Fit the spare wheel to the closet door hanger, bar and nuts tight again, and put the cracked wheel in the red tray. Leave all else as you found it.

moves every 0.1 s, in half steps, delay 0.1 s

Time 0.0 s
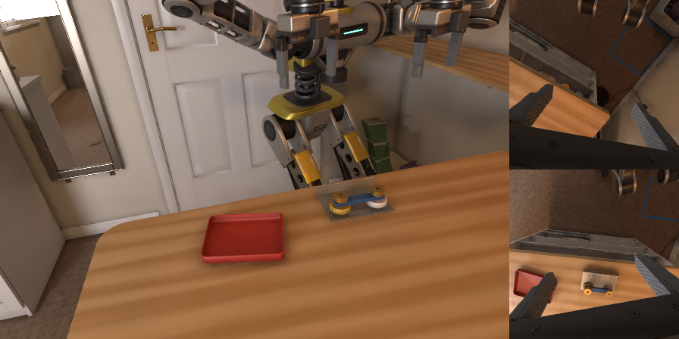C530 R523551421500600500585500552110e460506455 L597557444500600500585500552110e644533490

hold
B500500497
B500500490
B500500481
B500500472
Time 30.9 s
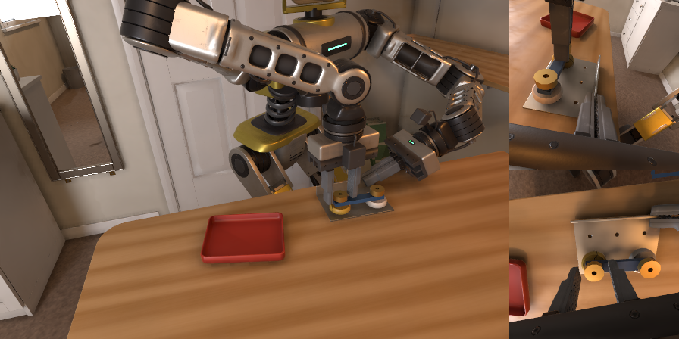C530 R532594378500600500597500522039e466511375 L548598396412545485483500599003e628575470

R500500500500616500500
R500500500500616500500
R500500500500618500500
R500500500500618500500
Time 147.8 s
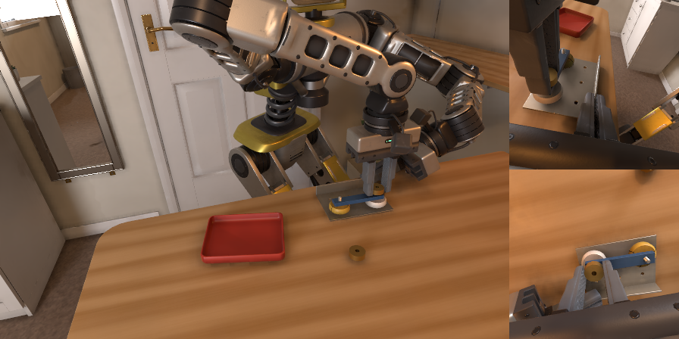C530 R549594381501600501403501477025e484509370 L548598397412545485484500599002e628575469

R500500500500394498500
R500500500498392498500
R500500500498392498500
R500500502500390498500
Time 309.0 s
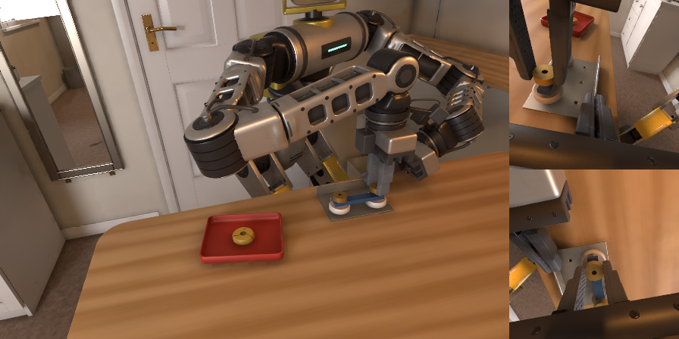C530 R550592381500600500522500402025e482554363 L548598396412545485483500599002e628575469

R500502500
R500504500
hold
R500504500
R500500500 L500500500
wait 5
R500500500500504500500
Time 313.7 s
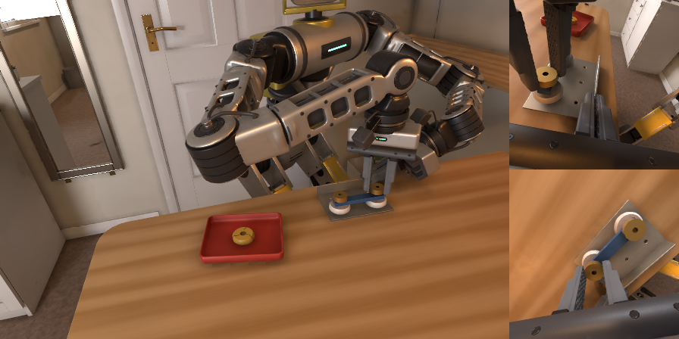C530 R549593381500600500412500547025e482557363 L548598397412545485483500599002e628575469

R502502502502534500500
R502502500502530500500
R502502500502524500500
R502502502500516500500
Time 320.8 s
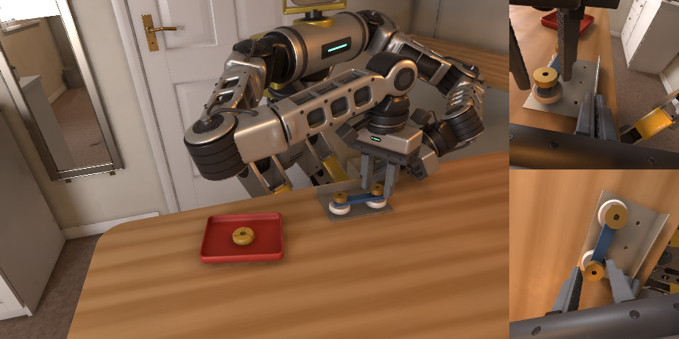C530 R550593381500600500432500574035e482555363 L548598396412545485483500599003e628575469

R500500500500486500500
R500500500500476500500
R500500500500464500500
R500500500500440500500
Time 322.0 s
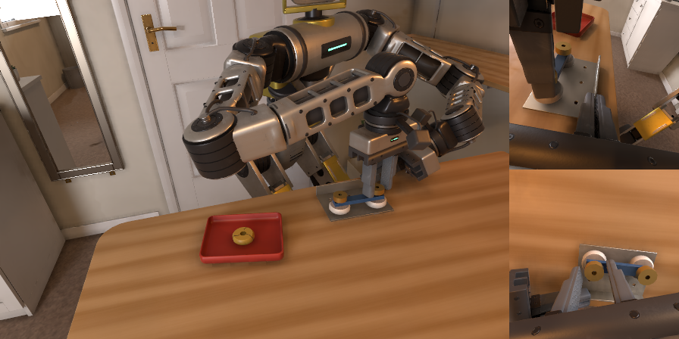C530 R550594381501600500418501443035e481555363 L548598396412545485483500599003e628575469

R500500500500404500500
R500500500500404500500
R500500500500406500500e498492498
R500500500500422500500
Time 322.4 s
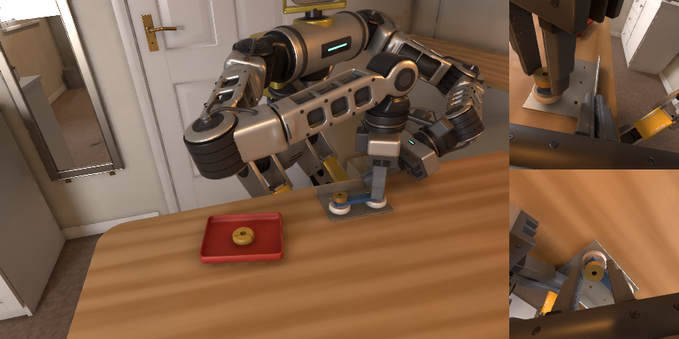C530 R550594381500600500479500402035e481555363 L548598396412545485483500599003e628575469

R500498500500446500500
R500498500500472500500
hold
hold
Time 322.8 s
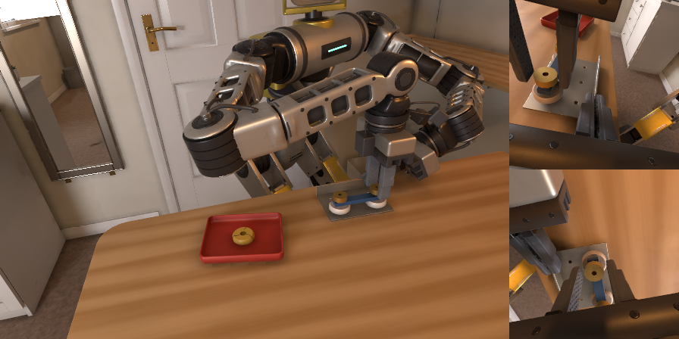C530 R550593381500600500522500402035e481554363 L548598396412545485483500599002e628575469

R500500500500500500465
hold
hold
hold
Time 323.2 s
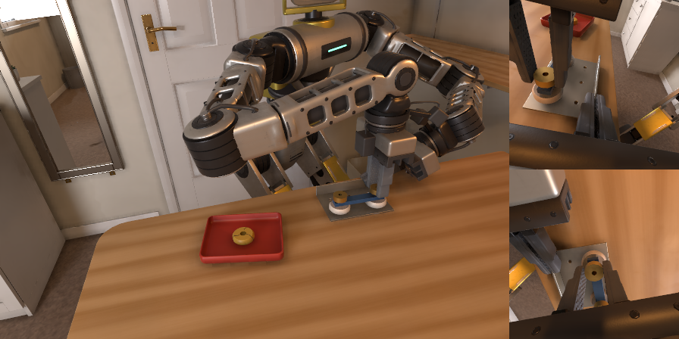C530 R550593381500600500522500402025e481554363 L548598396412545485483500599003e628575469

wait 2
R500500500500520500500
R500500500500544500500
R500500500500570500500
R500500500500588500500
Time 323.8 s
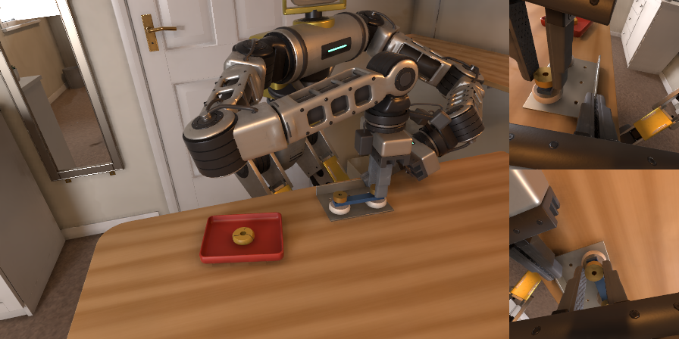C530 R550593381500600500499500400025e481554363 L548598396412545485483500599003e628575469

R500500500500596500500
R500500500500598500500
R500500500500596500500
R500500500500596500500
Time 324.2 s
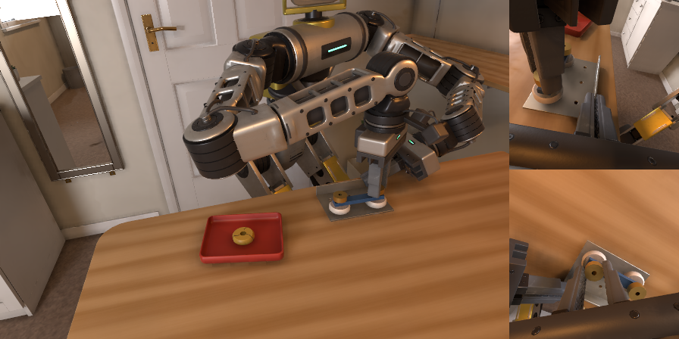C530 R550593380500600500432500426025e481554363 L548598396412545485483500599003e628575469

R500500500500598500500
R500500502500598500500e500496500
R500500502500598500500
R502500500500598500500
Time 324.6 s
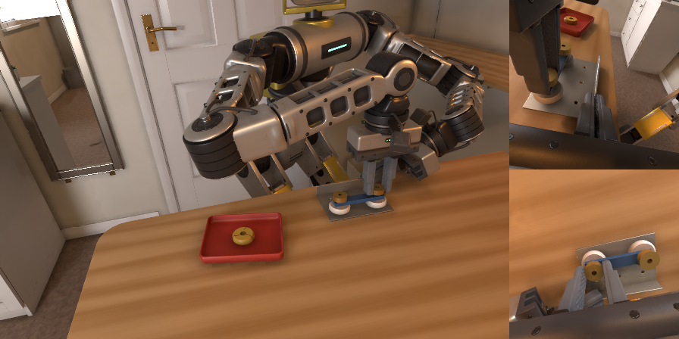C530 R549593381500600500400500492025e481555363 L548598396412545485484500599003e628575469

R502500500502596500500
R502500500500594500500
R500500500500578500500
R500500500500554500500
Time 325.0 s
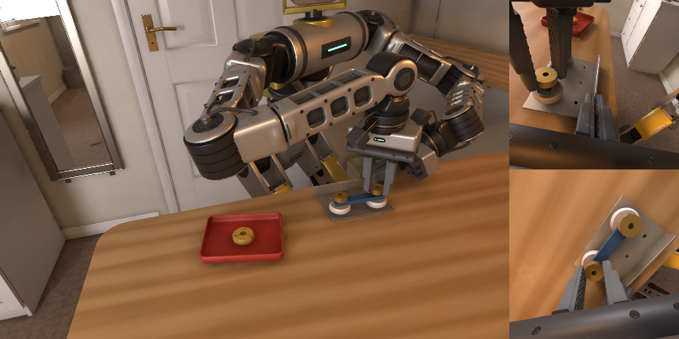C530 R550593381500600500420500559025e482555363 L548598396412545485483500599002e628575469

R500500500500528500500
hold
R500500500502502500500
hold
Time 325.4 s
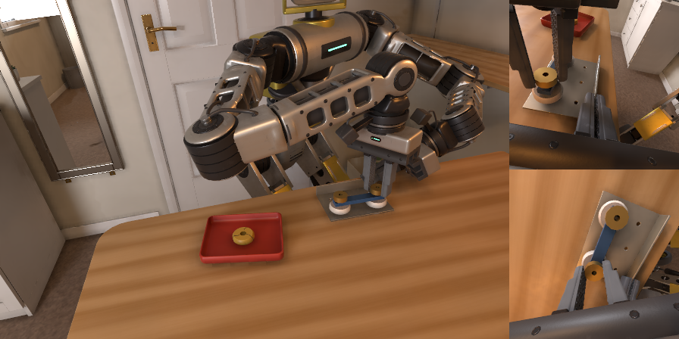C530 R549593381500600500432500573025e481555363 L548598396412545485483500599003e628575469

R500500500500500500500
hold
R500500500500500500514
R500500500500500500510
hold
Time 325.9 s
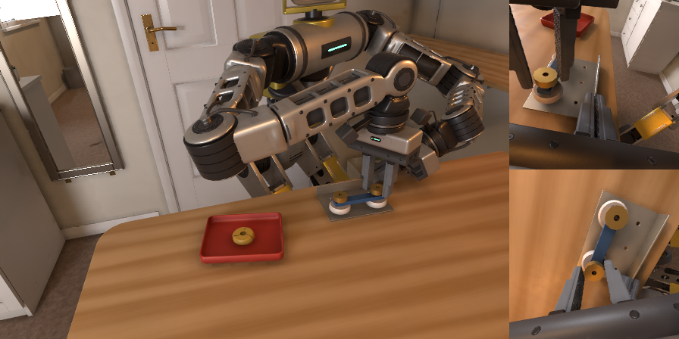C530 R550593381500600500432500573037e481555363 L548598396412545485483500599003e628575469

hold
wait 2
R500500500500494500500
R500500500500486500500
R500502500500476500500
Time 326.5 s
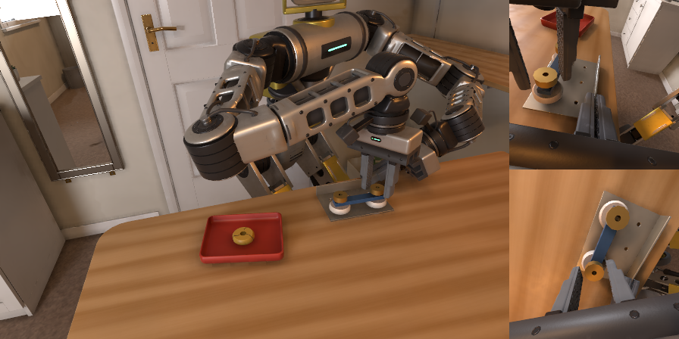C530 R549593381500600500429500570035e481555363 L548598396412545485483500599002e628575469

R500502500500464500500
R500500500500440500500
R500500500500416500500e498490498
R500500500500406500500
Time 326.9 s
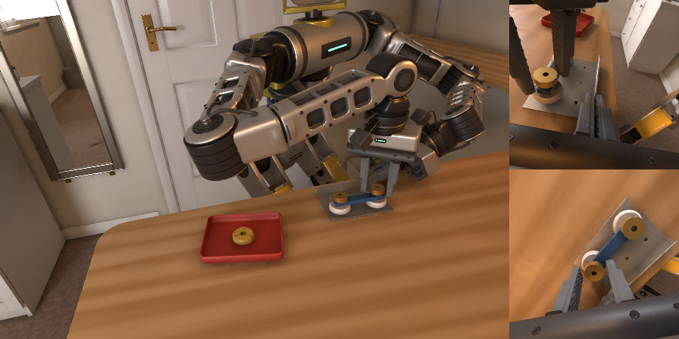C530 R550594381500600500408500540035e481555363 L548598396412545485483500599002e628575469

R500498500500404500500
R500498500500402500500
R500500500500402498500
R500500500500402498500
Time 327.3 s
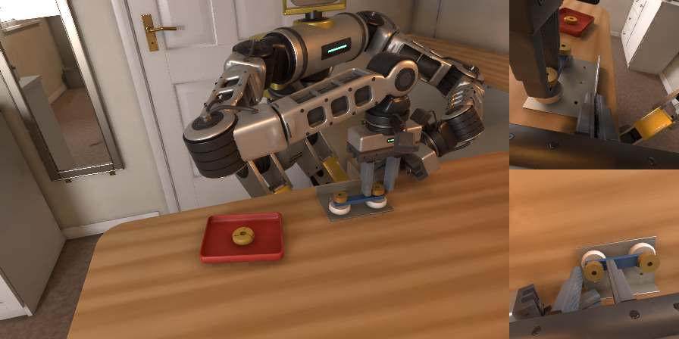C530 R550594381500600500405500468035e481554363 L548598396412545485483500599002e628575469

R500500500500402500500
R500500500500404500500
R500500500500404500500
R500500500500402500500
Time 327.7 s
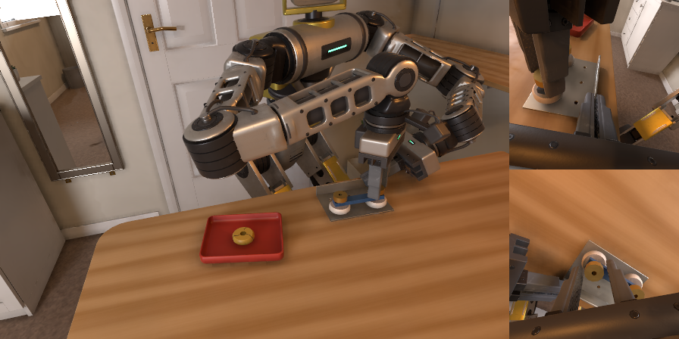C530 R550594381500600501452501412035e481554363 L548598396412545485483500599002e628575469

R500500500500406500500
R500500500500424498500
R500500500500446498500
R500500500500470500500
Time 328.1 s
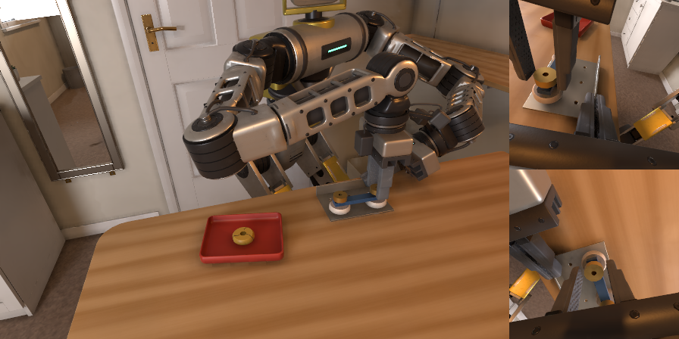C530 R550594381500600501514501401035e481555363 L548598396412545485483500599002e628575469

Re502494500
hold
hold
R500500500500500500466
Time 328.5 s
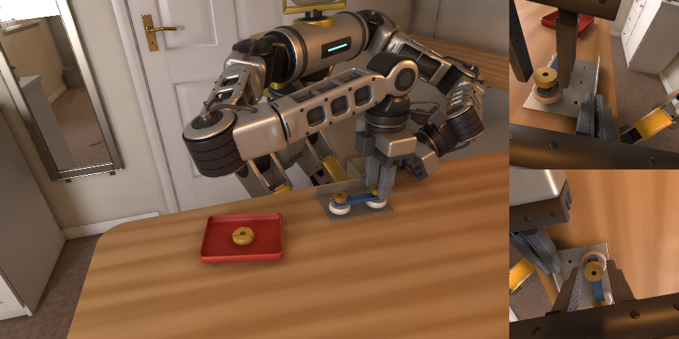C530 R550593381500600501523501403035e481554363 L548598396412545485483500599002e628575469

R500500500
hold
hold
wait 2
R500500500500522500500
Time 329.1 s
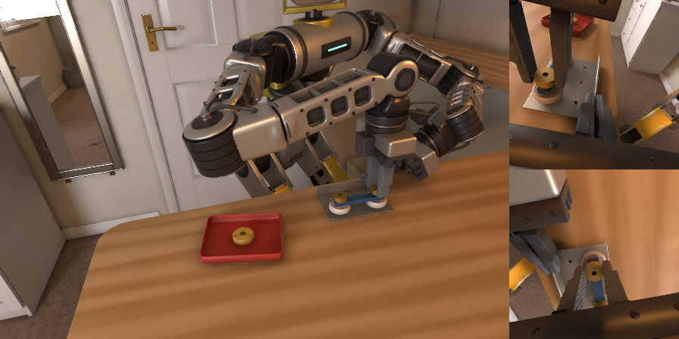C530 R550594381500600501523501403025e481554363 L548598396412545485483500599003e628575469

R500500500500546500500
R500500500500570500500
R500500500500588500500
R500500500500594500500
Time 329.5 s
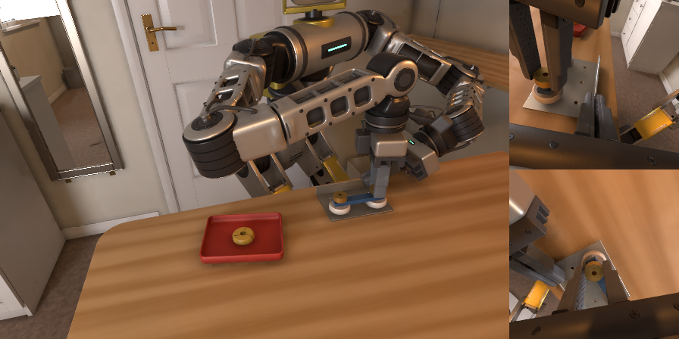C530 R550594381500600501481501402025e481554363 L548598396412545485483500599003e628575469

R500500500500596500500
R500500500500598500500
R500500500500598502500e500494498
R500500502500598502500
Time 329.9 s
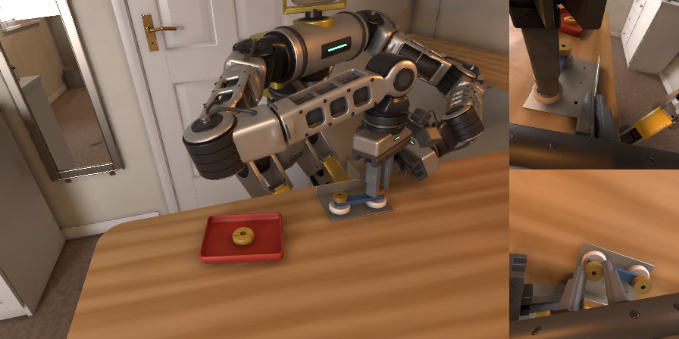C530 R550594380501600500420501440025e481555363 L548598396412545485483500599003e628575469

R500500502500598500500
R500500500500596500500
R500500500500596500500
R500500500500598500500
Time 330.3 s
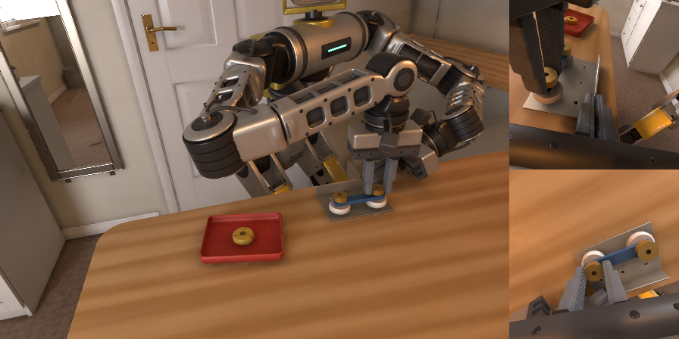C530 R550594381500600500401500510025e481554363 L548598396412545485483500599002e628575469

R500500500502594500500
R500500500502576500500
R500500500500556500500
R500500500500530500500
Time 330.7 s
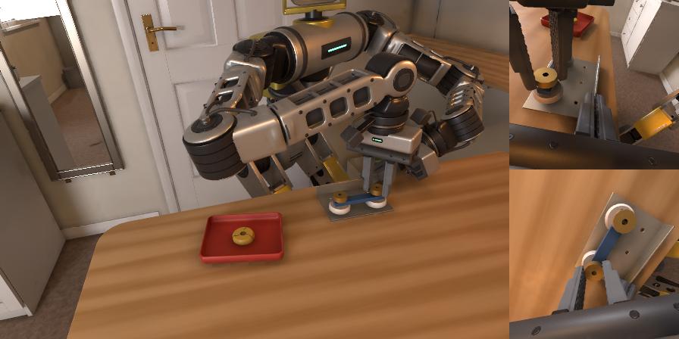C530 R549594381501600500429500571025e481555363 L548598396412545485483500599002e628575469

hold
hold
R500500500500500500514
R500500500500500500510
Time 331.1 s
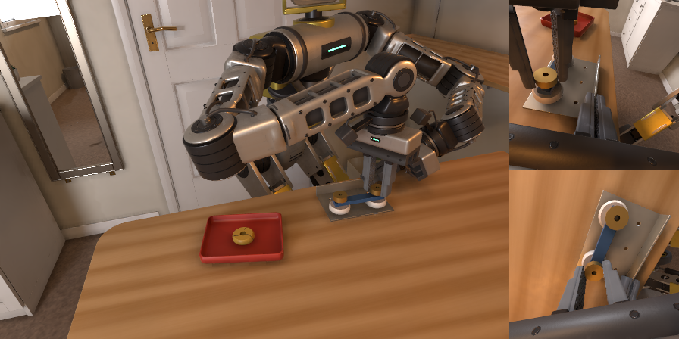C530 R549594381501600500432500573025e481555363 L548598396412545485483500599002e628575469

hold
hold
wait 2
R500500500500494500500
R500500500500488500500
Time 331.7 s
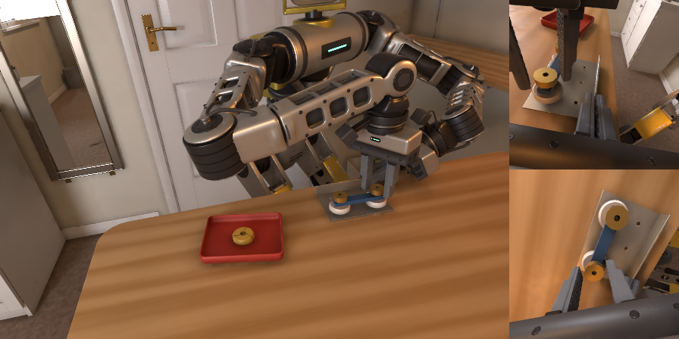C530 R549594381501600500432500573035e481555363 L548598396412545485483500599002e628575469

R500500500500478500500
R500500500500464500500
R500500500500438500500
R500500500500416500500
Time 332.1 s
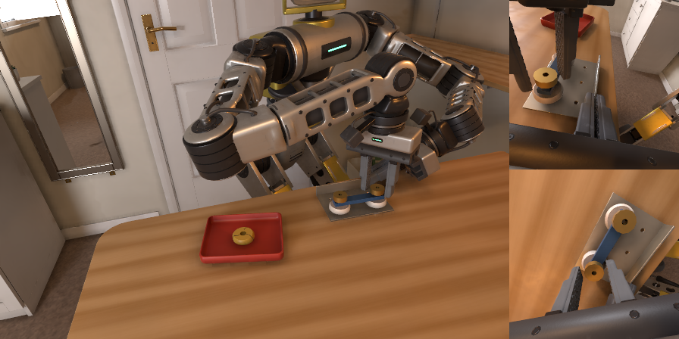C530 R549594381501600500420500560035e481555363 L548598396412545485483500599002e628575469

R500500500500406500500e502492500
R500500500500402500500
R500500500500402500500
R500500500500404500500
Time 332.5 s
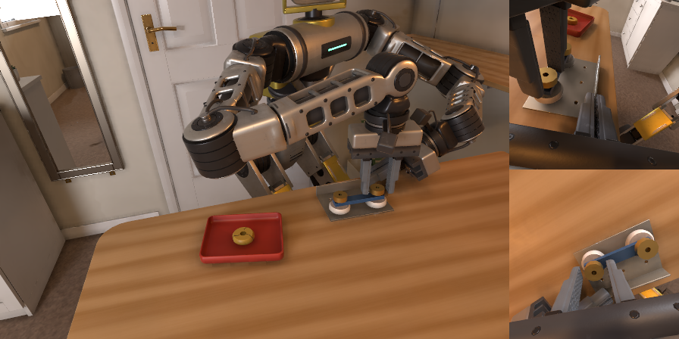C530 R550594381500600501400500495035e481554363 L548598396412545485483500599002e628575469

R500500500500404498500
R500500500500402498500
R500500500498402500500
R500500500498402500500
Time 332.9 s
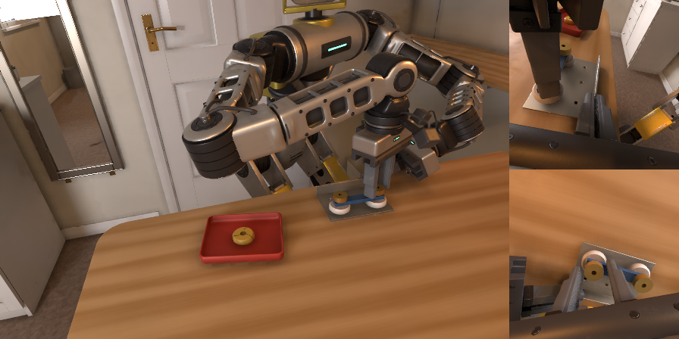C530 R549594381500600501430501429035e481554363 L548598396412545485483500599002e628575469

R500500500500402500500
R500500500500406500500
R500500500500424500500
R500500500500446500500
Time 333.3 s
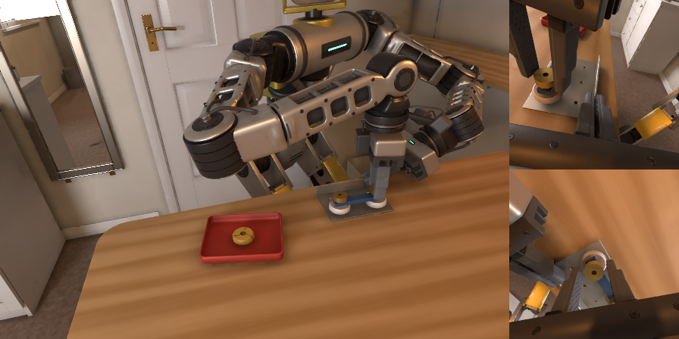C530 R550594381500600500497500400035e481555363 L548598396412545485483500599002e628575469

R500500500500472500500
hold
hold
R500500500500500500465
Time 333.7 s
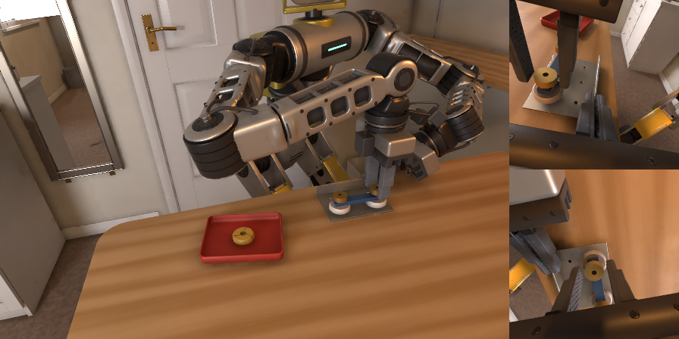C530 R549594381500600500522500402035e481555363 L548598396412545485483500599002e628575469

hold
hold
hold
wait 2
R500500500500520500500
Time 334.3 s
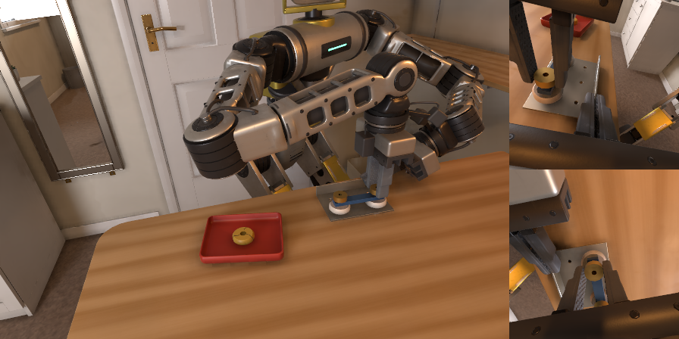C530 R549594381500600500522500402025e481555363 L548598396412545485483500599002e628575469

R500500500500544500500e496494498
R500500500500570500500
R500500500500588500500
R500500500500596500500
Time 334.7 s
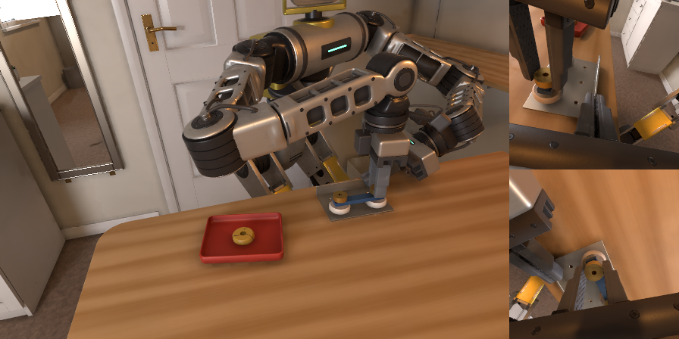C530 R549594381500600500490500400025e481554363 L548598396412545485483500599002e628575469

R500500500500598500500
R500500500500596500500
R500500500500596500500
R500500500500598500500
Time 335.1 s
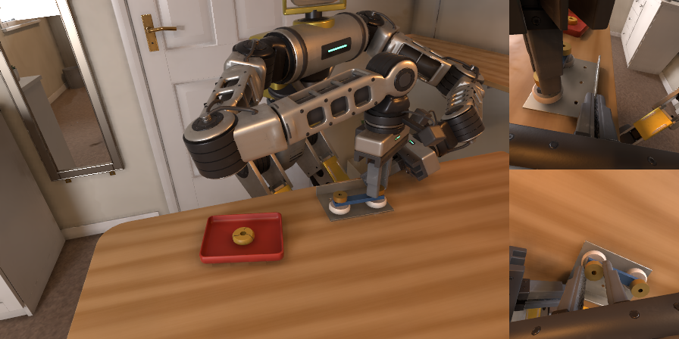C530 R549594381500600500426500433025e481555363 L548598396412545485484500599002e628575469

R500500500500598500500
R500500500500598500500e498496500
R500500500500598500500
R500500500500598500500
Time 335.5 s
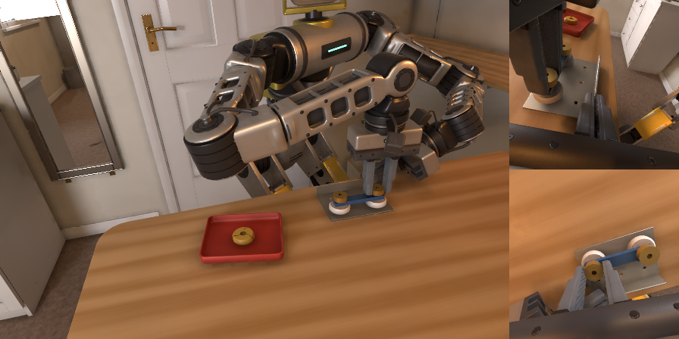C530 R550594381500600500400500501025e481555363 L548598396412545485484500599002e628575469

R500500500500594500500
R500500500500576500500
R500500500500554500500
R500500500500530500500
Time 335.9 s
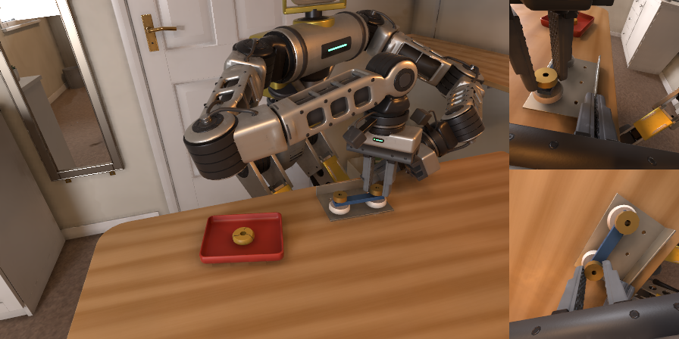C530 R549594381500600500423500564025e481555363 L548598396412545485484500599003e628575469

hold
hold
R500500500500500500514
R500500500500500500510
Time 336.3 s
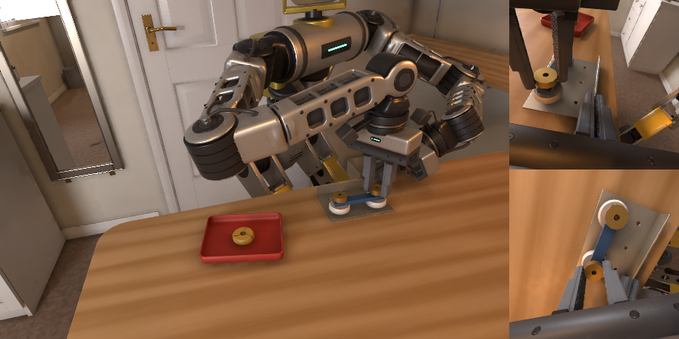C530 R549594381500600500432500574025e481555363 L548598396412545485484500599003e628575469

hold
hold
hold
hold
R500500500500494500500
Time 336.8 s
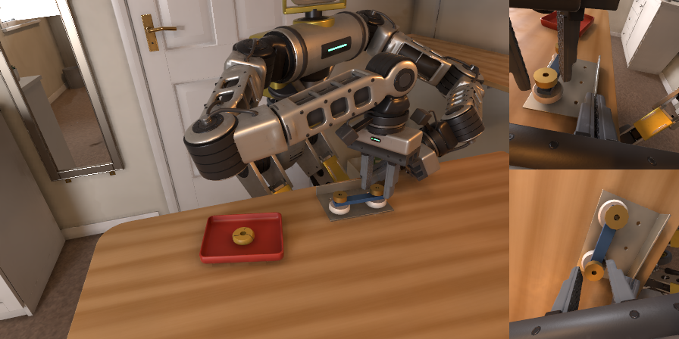C530 R549594381500600500432500574035e481555363 L548598396412545485484500599002e628575469

R500500500500486500500
R500500500500476500500
R500500500500464500500
R500500500500440500500
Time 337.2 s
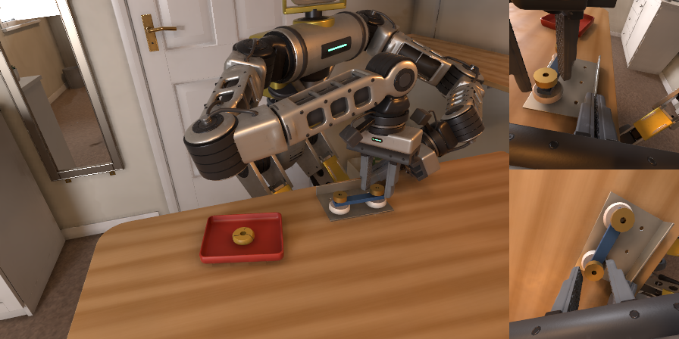C530 R549594381500600500423500563035e481555363 L548598396412545485484500599002e628575469

R500500500500416500500
R500500500500406500500
R500500500500402500500
R500500500500402500500e496490498
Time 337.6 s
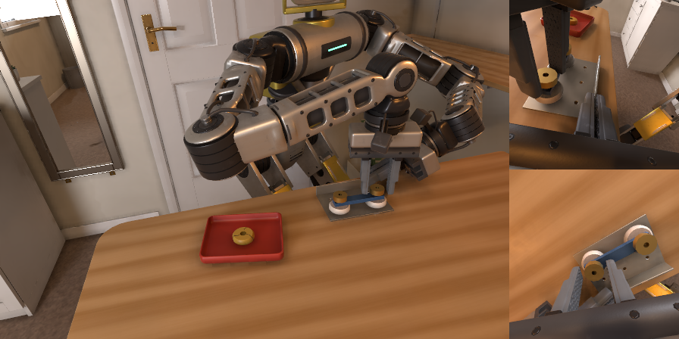C530 R549594381500600500400500505035e481555363 L548598396412545485483500599002e628575469

R500500500500402500500
R500498500500402498500
R500500500500404498500
R500500500500404500500
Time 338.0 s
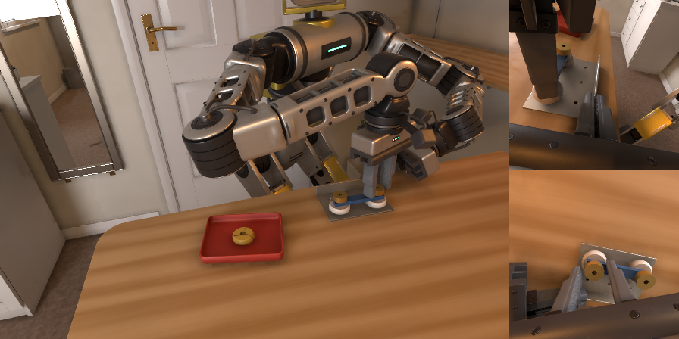C530 R550594381501600500424501435035e481554363 L548598396412545485483500599002e628575469

R500500500500402500500
R500500500500402500500
R500500500500406500500
R500500500500424500500
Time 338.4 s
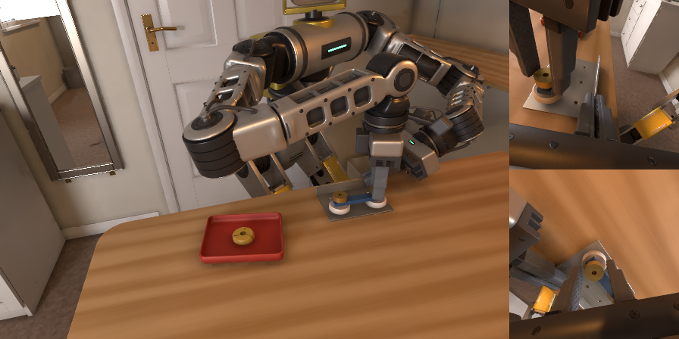C530 R550594381500600500488500401035e481554363 L548598396412545485483500599002e628575469

R500500500500446500500
R500502500500472500500
R500502500500492500500
R500500500
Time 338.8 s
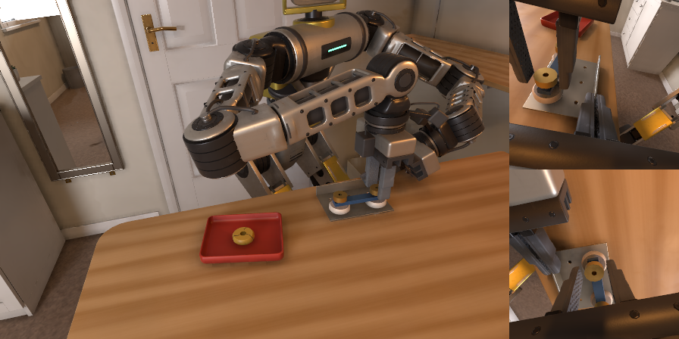C530 R550594381500600501522501402035e481554363 L548598396412545485484500599002e628575469

hold
R500500500500500500465
hold
hold
hold
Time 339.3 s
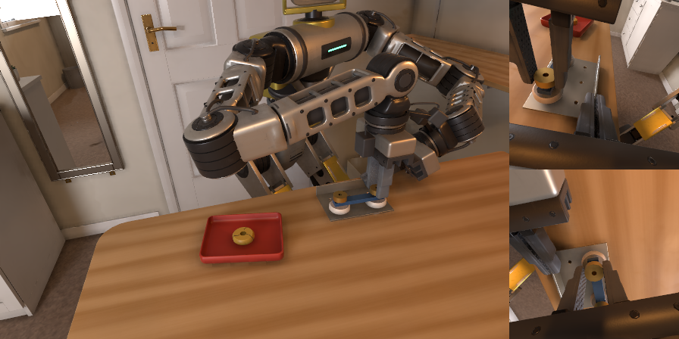C530 R550594381500600500522500402025e481554363 L548598396412545485483500599003e628575469

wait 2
R500500500500520500500
R500500500500544500500
R500500500500570500500
R500500500500588500500
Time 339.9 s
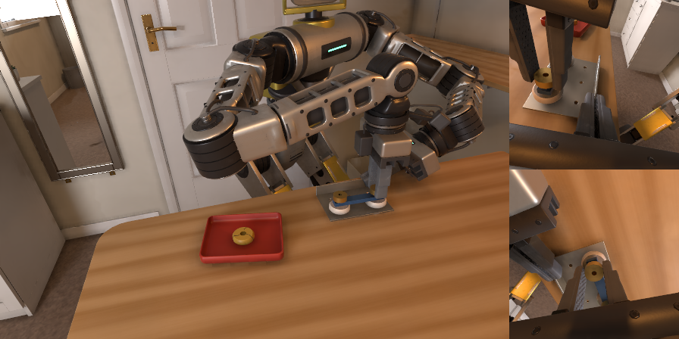C530 R550594381500600500499500400025e481554363 L548598396412545485483500599003e628575469

R500500500500596500500e500494500
R500498500500598500500
R500498500500596500500
R500498500500596500500
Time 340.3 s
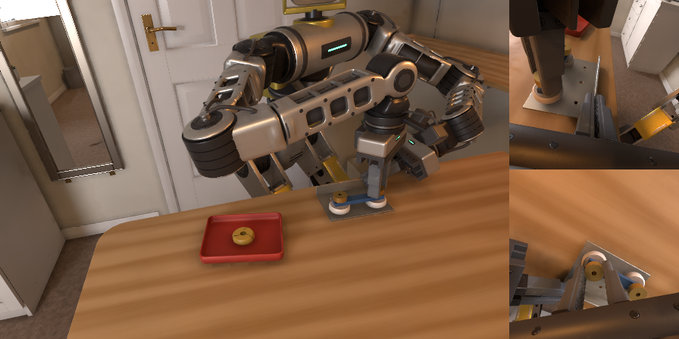C530 R550594381500600500432500426025e481554363 L548598396412545485484500599002e628575469

R500498500500598500500
R500498500500598500500
R500498500500598500500
R500498500500598500500
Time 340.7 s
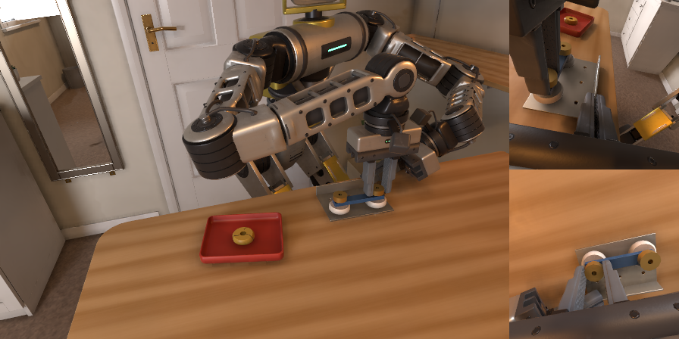C530 R549594380500600500400500501025e481555363 L548598396412545485484500599002e628575469

R500498500502596500500
R502498500502594500500
R502500500500578500500e500492498
R500500502500554500500
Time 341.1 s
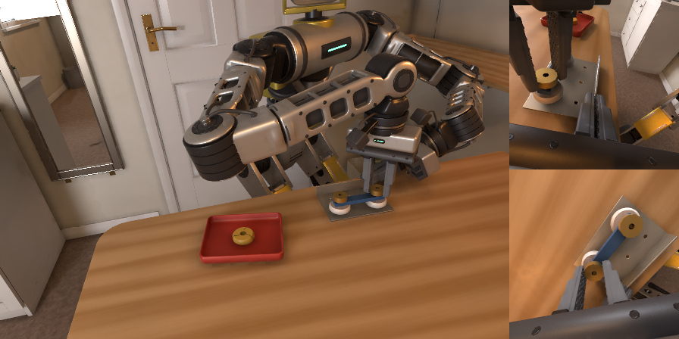C530 R550594380501600500420500559025e481556363 L548598396412545485483500599002e628575469

R500500502500528500500
hold
hold
R500498500502500500515
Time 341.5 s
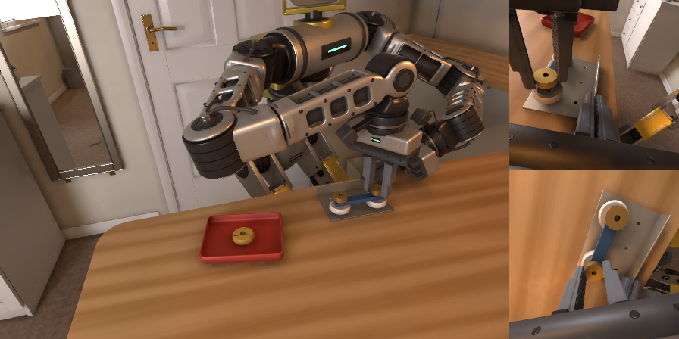C530 R550594381500600500432500573025e481554363 L548598396412545485483500599003e628575469

R500498500502500500510
R500500500
hold
hold
hold
